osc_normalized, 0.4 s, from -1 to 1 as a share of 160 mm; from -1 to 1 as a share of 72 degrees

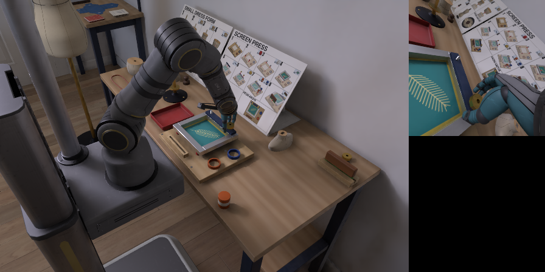R 461 72 76, -2 -1 -100, 85 53 -3, 43, tips 12 11 104, 18 67 105, 3 67 105. Base. Camera -99 -613 762, 42 64 -64, 83 -56 0

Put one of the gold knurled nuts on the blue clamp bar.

[0.004, -0.007, -0.001, -0.001, -0.002, 0.657, -0.07, 0.000, 0.000, 0.000, 0.000, 0.000, 0.000, 0.000, 0.000, 0.000, 0.000, 0.000, 0.000]
